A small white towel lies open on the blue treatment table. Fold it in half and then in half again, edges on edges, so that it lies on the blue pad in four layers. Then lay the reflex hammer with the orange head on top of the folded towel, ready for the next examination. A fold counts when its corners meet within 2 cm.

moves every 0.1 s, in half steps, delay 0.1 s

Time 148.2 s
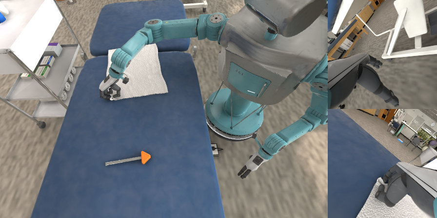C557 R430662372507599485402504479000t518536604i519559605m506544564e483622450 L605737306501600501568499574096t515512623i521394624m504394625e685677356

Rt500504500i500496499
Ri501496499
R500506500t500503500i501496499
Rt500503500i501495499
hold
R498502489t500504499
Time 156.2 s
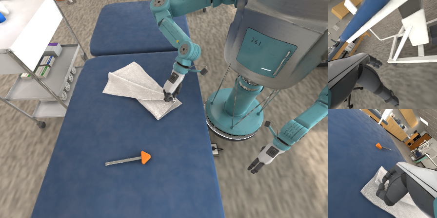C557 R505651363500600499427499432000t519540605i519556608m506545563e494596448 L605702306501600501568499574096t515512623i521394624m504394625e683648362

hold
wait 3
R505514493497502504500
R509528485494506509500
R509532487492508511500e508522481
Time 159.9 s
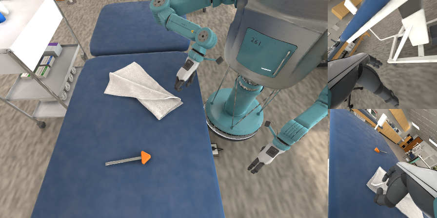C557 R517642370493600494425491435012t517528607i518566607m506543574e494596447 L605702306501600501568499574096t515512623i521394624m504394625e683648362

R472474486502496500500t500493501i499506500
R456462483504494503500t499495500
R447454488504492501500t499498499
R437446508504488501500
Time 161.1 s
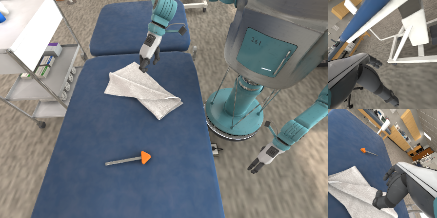C557 R480617379491600501441496419022t516521607i517572608m506543574e495579471 L605702306501600501568499574096t515512623i521394624m504394625e682648362

R400480524506486501500
R400484524506486503500
R401488526506486503500
R401490526507484503500e491490472
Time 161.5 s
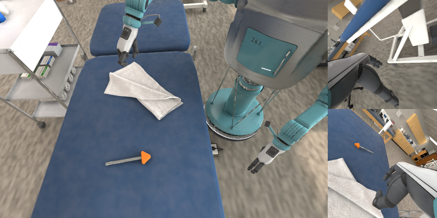C557 R459613384490599504450499414022t516521607i517572608m506543574e495578472 L605702306501600501568499574096t515512623i521394624m504394625e682648362

R402492524507484503500e491492464
R408494521507484503500e490494455
R421498519507484503500e491492453
R436500516
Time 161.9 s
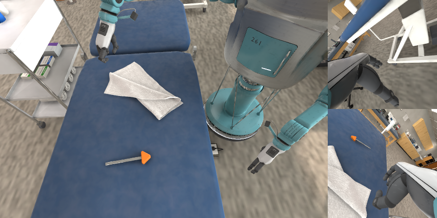C557 R438611389489599508460502408022t516521607i517572608m506543574e494577464 L605702306501600501568499574096t515512623i521394624m504394625e682647362

R453500513502496502500
R474498507
hold
R498500500
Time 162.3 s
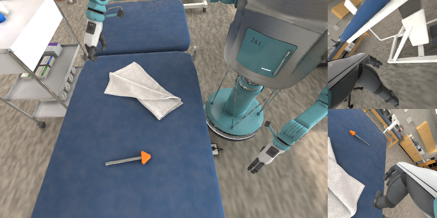C557 R428611392488599509465504407022t516521607i517572608m506543574e492576457 L605702306501600501568499574096t515512623i521394624m504394625e683648362

hold
hold
R500506500 L500504500
R498518500e497530495 L502516500e498512502
R498534500e493558493 L502532502e497528504
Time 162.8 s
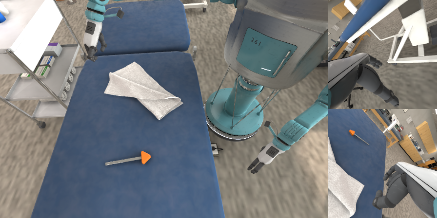C557 R428611392487599509465504407022t516521607i517572608m506543574e492576457 L605702306501600501568499574096t515512623i521394624m504394625e682648362

R498550498502500498500e491572494 L500546502502500498500e497540504
R498556500e491574496 L500554500e495544503
R500552500e490570498 L500552500e495542503
R500546500e492562500 L500546502e498540502
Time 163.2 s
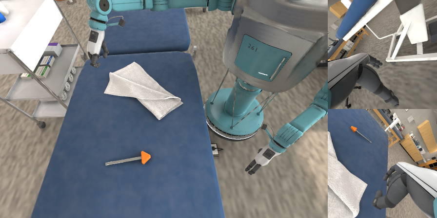C557 R428621392488599510465505407022t516521607i517572608m506543574e491590456 L606711306501600502568498574096t515512623i521394624m504394625e682655362

R500540500e492556500 L500540500e500538502
R500540500e492554500 L500540500e500538502
R500542500e492556500 L500542500e500538502
R500538500e492556500 L500540500e500538502
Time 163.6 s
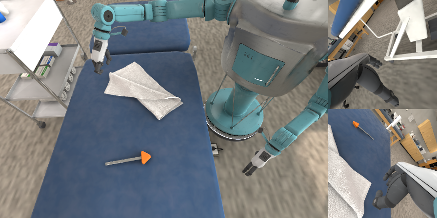C557 R427630392488599510464505407022t516521607i517572608m506543574e489602457 L606721306501600502568498574096t515512623i521394624m504394625e681663363

R500538500e492556500 L500540500e500538502
R500538500e492558500 L500540500e500538502
R502534500e492558498 L500536498e500538502
R502520502500500500500e493550497 L498522498498500502500e500532502
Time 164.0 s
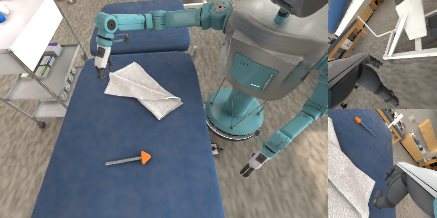C557 R427638392487599510464504407022t516521607i517572608m506543574e487614457 L606730306501600502568498574096t515512623i521394624m504394625e681671363

R502504502e496530497 Le500518502
Re500510498
R500498500500500500500
L500502500
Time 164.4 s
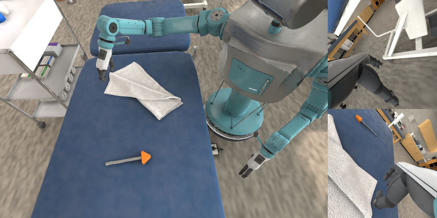C557 R428640392487599509464504407022t516521607i517572608m506543574e486621456 L605732306501600501568499574096t515512623i521394624m504394625e681676364

hold
hold
R493502497
R478502490
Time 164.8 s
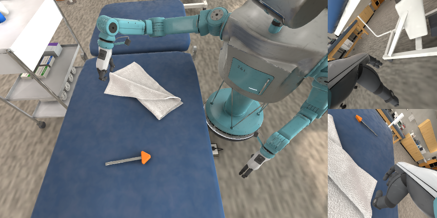C557 R428641392487599509464504407022t516521607i517572608m506543574e486621456 L605732306501600501568499574096t515512623i521394624m504394625e681675364

R459502482
R446502475
R448504476500498502500
R457504482
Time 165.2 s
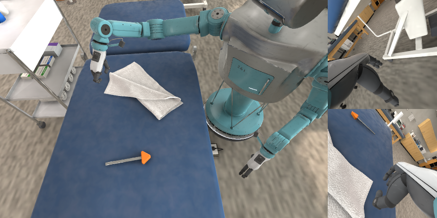C557 R420641389488599509465504407022t516521607i517572608m506543574e484619447 L605732306501600501568499574096t515512623i521394624m504394625e681675364

R474502489
hold
R496500499
R498502502500500500500
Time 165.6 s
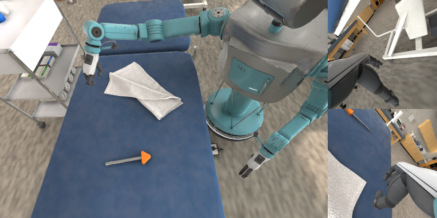C557 R414641386487599509465504406022t516521607i517572608m506543574e484616439 L605732306501600501568499574096t515512623i521394624m504394625e681675364

hold
hold
R509510494
R517520487500502500500
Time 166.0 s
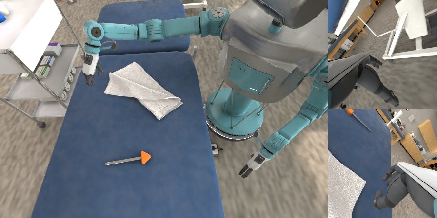C557 R414641386487599509465504406022t516521607i517572608m506543574e484616438 L605732306501600501568499574096t515512623i521394624m504394625e681675364

R524534482
R526544481498502500500
R524552482
R519556485500502498500
